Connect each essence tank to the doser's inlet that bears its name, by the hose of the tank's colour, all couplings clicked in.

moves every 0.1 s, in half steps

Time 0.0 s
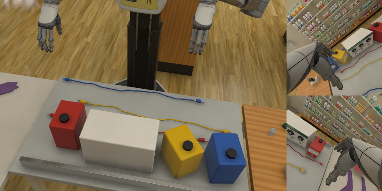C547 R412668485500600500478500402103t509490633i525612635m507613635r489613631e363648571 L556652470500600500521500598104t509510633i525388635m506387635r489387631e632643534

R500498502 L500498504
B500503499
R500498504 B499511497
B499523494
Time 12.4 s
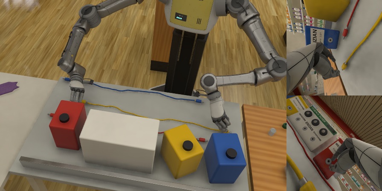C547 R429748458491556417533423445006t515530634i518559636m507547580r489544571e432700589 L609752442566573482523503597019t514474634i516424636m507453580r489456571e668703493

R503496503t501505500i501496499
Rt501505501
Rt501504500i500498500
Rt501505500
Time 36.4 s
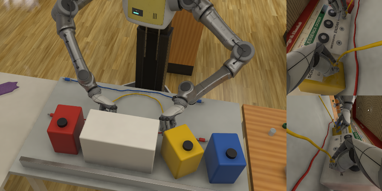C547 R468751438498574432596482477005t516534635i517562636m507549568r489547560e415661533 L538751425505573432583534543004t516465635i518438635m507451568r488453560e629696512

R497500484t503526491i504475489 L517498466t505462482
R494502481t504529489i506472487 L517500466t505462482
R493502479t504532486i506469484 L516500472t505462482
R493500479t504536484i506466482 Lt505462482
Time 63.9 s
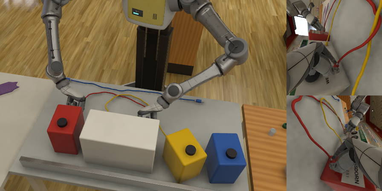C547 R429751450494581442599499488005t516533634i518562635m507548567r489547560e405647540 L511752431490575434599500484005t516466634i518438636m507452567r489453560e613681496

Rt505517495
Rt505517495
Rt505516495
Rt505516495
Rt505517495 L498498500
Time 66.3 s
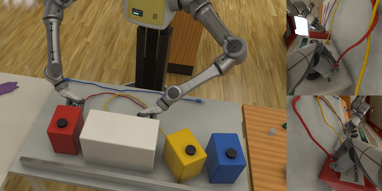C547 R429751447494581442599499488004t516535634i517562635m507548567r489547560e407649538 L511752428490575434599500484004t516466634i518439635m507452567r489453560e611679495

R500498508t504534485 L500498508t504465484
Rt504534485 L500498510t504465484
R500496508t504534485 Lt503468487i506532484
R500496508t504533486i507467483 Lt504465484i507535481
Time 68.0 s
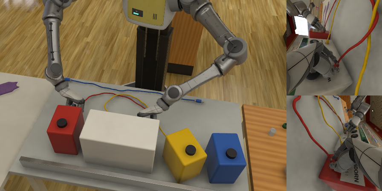C547 R429751447494581442599500488005t516533634i517562636m507548567r489547560e407649538 L511751428490574434599500485005t516466634i524438636m507452567r489453560e612679495

R499498506 L500500508i494499500
Rt500500499i500500499 Lt500500499i498500499
Rt500500499i500500499 Lt500500499i499500499
Rt499496499i500504499 Lt500503500i499496499
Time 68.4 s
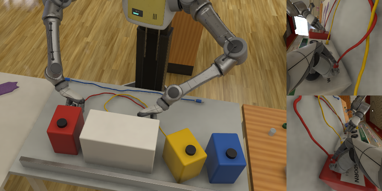C547 R429752447494581442599499488008t516532634i517564635m507548567r489547560e407649539 L511752429490575434599500484009t515469634i517436636m507452567r489453560e612679495

Rt499493500i500510500m500499505r500498505 Lt499507500i499490499m500501505r500502505
Rt499492500i500512500m500499504 Lt499509500i499487499m500501504r500501506
R500498502t499496501i499508501m499499508r500499506 Lt499505500i499491500m499501508r500501506
Rt500500501i499503500m499500507r500499506 Lt500500501i500497500m499500507r501501505
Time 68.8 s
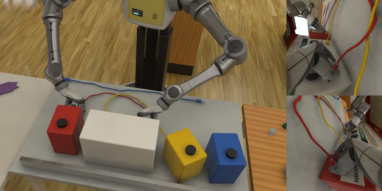C547 R429751447494581442599499488020t514524634i517576635m507547572r489545565e407649538 L511752429490575434599500484022t514476634i516424635m507453572r489455566e612679495

Rm500500507r500499505 Lm499500507r501502505
Rm500500502r500498504 Lt500498500i500501500m500500502
Rm500500502 L498498502m500500502
Rm500500502 Lm500500502
hold
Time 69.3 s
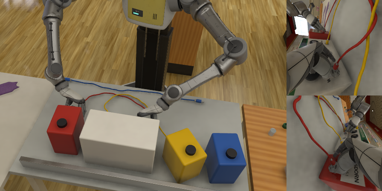C547 R429752447494581442599499488019t514526634i516576635m507547579r489543571e407649538 L511752429490575434599500484019t515474634i516424635m507453579r490457571e612679495

R499494504 L499496506
R500488510 L500490510
R500480516500502500500 L504484518
R502474526500504500500 L506476529500496500500
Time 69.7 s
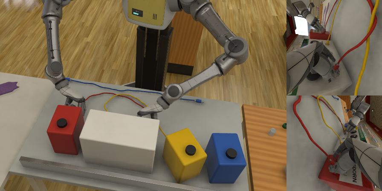C547 R429750449493581442599500488019t514526634i516576635m507547580r489543571e406646540 L511750430490575434599500484019t515474634i516424635m507453579r490457571e613679496

R501468533500510500500 L511472541500490500500
R500466537500518502500 L517470549498482500500
R500468539498526502500 L524474554498476500500
R499474541498532502500 L532480554498470502500
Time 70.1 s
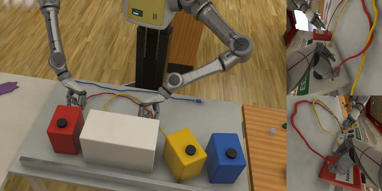C547 R429743455485581443597500476019t514526634i516576635m507547580r489543571e402637545 L515745439498574433600500496019t515474634i516424635m507453580r490457571e620680500

R495480542498536502500 L536484553498466502500
R491482541498538502500 L541488555496464501500
R487486544498538502500 L541488555498464500500
R484488549498536502500 L545490554498466500500
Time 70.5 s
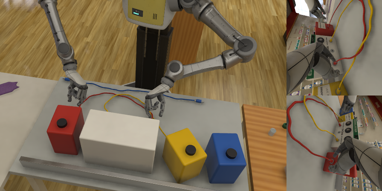C547 R427740464469580448587502450019t514526634i516576635m507547580r489543571e394633553 L524742450513574433598502521020t515474634i516424635m507453580r490457571e626684506

R481488553498536502500 L549492553498466500500e516508515
R482488557498538502500 L552494552498464498500
R482488557497538503500 L554496552500464498500
R480490560497536505500 L558500551500464500500
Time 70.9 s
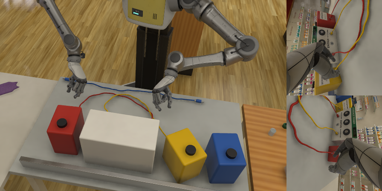C547 R422737476454578458570502429019t514526634i516576635m507547580r489543571e384637562 L536741461528573438589503545020t515474634i516424635m507453580r490457571e631686510

R479494564497536505500 L560502550500464500500
R480496566497538503500 L562504550500462498500
R479500570497538503500 L564504549500462498500
R478502575499538504500 L566504549500464498500
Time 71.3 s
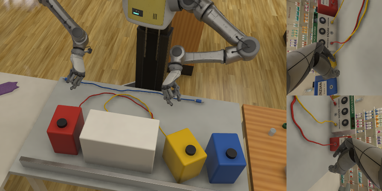C547 R417736490443577470548501412019t514526634i516576635m507547580r489543571e379641568 L550741471542574447575504566020t515474634i516424635m507453580r490457571e635690515

R478506575499536504500 L564504547500466498500e510512516
R480510568497534505500 L557508543502468498500e509534525
R483514563497532505500 L551512538502470498500e511594559
R484520565499534504500 L557518537502468498500e508624584
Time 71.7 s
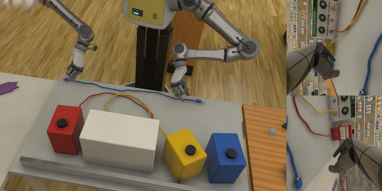C547 R412738505436575483525500403019t514526634i516576635m507547580r489543571e377644570 L562743480553574459558504581019t515474634i516424635m507453580r490457571e638699523

R483526569499536504500 L564522541499464496500e505606581
R484532567499538504500 L563526543499464496500e501568559
R484538559498538502500 L556528541499464496500
R486544548498536502500 L546530533502466498500
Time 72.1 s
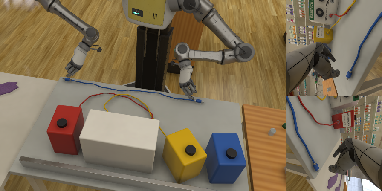C547 R409744519433574500499499400019t514526634i516576635m507547580r489543571e377653567 L576748489562574474536503593019t515474634i516424635m507453580r490457571e641714537

R490544537499530504500 L537526527502472498500
R491534524499522504500 L527520521499480496500
R495522515498514502500 L518512515499486496500
R498510511 L508506510e494516510
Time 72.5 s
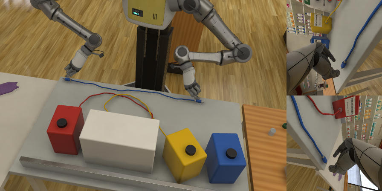C547 R406751525432573510482497402019t514526634i516576635m507547580r489543571e379661564 L582752493566573484521503598019t515474634i516424635m507453580r490457571e641718541

R499504506500502500500 L501502506500496500500e495510505
Le496504501
hold
R500500500
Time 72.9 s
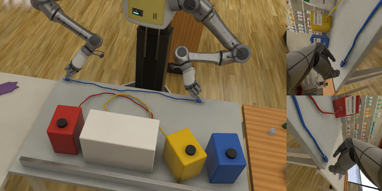C547 R406752525432573511481497402019t514526634i516576635m507547580r489543571e379661564 L583752494567573485519503598019t515474634i516424635m507453580r490457571e640719542

R498506498 L500504498
R495514495 L501510496
R492524492 L502522491
R492532490 L502528489500498500500
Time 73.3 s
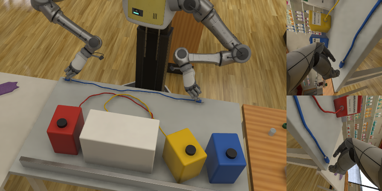C547 R406755524432573511481497402019t514526634i516576635m507547580r489543571e379663563 L583755492567573485519503598019t515474634i516424635m507453580r490457571e640720542

R492532492 L502530491
R497530495500498498500 L501526496
R500520498 L500518500
R500512502 L500512500
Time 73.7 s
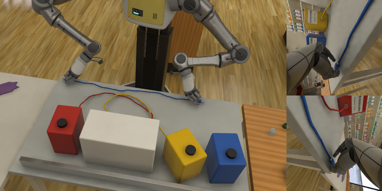C547 R405761522432573511482497402019t514526634i516576635m507547580r489543571e380667563 L583761491567573486518502598019t515474634i516424635m507453580r490457571e639721544

hold
hold
hold
R501500506t501504500i500497500 L498498502t500498500i500502500
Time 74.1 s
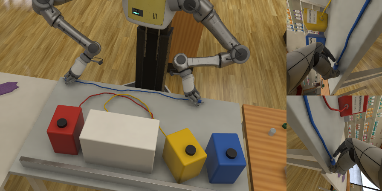C547 R405762522433573511482497402019t514526634i516576635m507547580r489543571e380668562 L583762491567573486518502598019t515474634i516424635m507453580r490457571e639721544

R502502508t501506500i500496500 L498500502t501496500i500504500
Ri500496500
Rt500501500i500494500 Lt501496500i500504500
Ri501494500 Lt501497500i500504500
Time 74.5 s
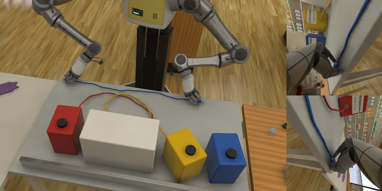C547 R405762523433573510482497402014t515529635i516574636m507547580r489543571e380668562 L583762491567573486518503598013t515470634i517428635m507453580r490457571e639722544

Ri501494500 Lt501497500i500504500
Ri501492499 Lt501497500i500504500
R499500504i501492499 L500498502t501496500i500504500
R499496504i501492499 L500492502i500504500
